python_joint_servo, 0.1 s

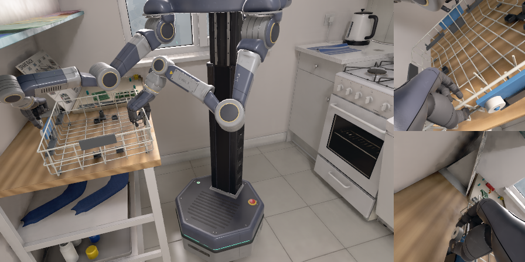R joints 19 68 -7 26 -39 -111 101, 536 -503 922, -15 -10 -98, -61 -77 17, 12, tips 15 28 124, 15 65 125, 7 45 62, -10 43 56, -22 42 51. L joints -10 43 -70 102 15 -88 48, 332 -163 897, 0 0 -100, -76 65 0, 10, tips 15 -29 124, 15 -64 125, 6 -43 75, -10 -40 66, -21 -39 59. Torso joints 582. Base. Camera 924 474 1328, -73 -47 -50, -51 86 -6
right.servo_j([0.337, 1.185, -0.118, 0.446, -0.677, -1.929, 1.767])
right.gripper.move(0.012)
right.move_thumb(0.015, 0.028, 0.124)
right.move_index(0.015, 0.065, 0.125)
right.move_middle(0.007, 0.045, 0.062)
right.move_ring(-0.010, 0.043, 0.056)
right.move_little(-0.022, 0.042, 0.051)
left.servo_j([-0.167, 0.757, -1.227, 1.774, 0.267, -1.531, 0.837])
left.gripper.move(0.010)
left.move_thumb(0.015, -0.029, 0.124)
left.move_index(0.015, -0.064, 0.125)
left.move_middle(0.006, -0.043, 0.075)
left.move_ring(-0.010, -0.040, 0.066)
left.move_little(-0.021, -0.039, 0.059)
torso.move(0.582)
base.move(0.000, 0.000, 0.000)

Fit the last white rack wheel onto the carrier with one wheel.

right.servo_j([0.334, 1.210, -0.102, 0.389, -0.672, -1.935, 1.820])
right.gripper.move(0.000)
right.move_thumb(0.016, 0.040, 0.121)
right.move_index(0.017, 0.053, 0.122)
right.move_middle(0.006, 0.045, 0.062)
right.move_little(-0.021, 0.041, 0.052)
left.servo_j([-0.169, 0.758, -1.225, 1.773, 0.269, -1.532, 0.837])
left.gripper.move(0.009)
left.move_thumb(0.015, -0.030, 0.124)
left.move_middle(0.006, -0.044, 0.075)
left.move_ring(-0.010, -0.041, 0.066)
